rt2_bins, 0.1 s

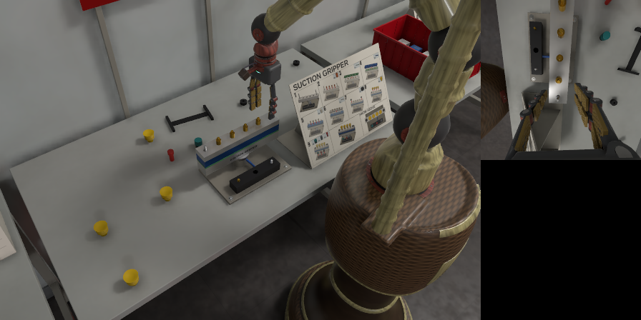R 487 77 194, 0 -1 -100, 100 -4 0, 62. Base. Camera -195 831 1018, 50 -48 -72, -70 -72 -1

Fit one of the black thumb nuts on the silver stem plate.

0 136 123 131 128 128 154 163 128 128 128
